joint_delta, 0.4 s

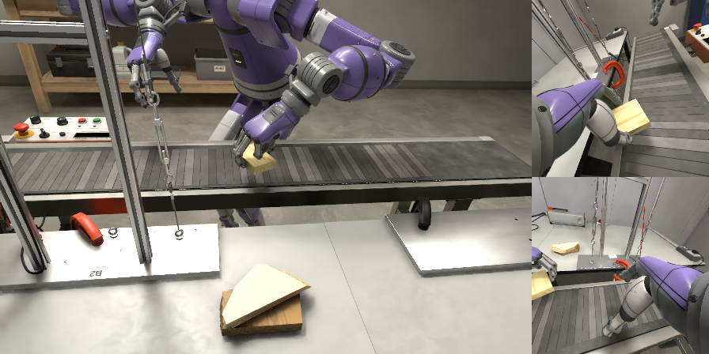R joints 122 23 -86 128 -131 75 -78, 429 109 162, -5 38 -92, 97 24 5, 96, tips 15 -10 124, 24 103 125, 7 103 126, -10 40 66. L joints -13 64 46 124 88 -60 -3, 382 351 71, -6 -21 -98, -95 32 -1, 51, tips 15 -14 124, 23 -80 125, 6 -80 125, -10 -42 56. Torso joints 315. Camera 910 754 472, -68 -47 -57, -60 79 6

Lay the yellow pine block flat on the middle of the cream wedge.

R502500502500502500499500t500500500i500500500m500501500r500500500 L535633430334514600573485t504457486i498524495m500523493r500500500 T499
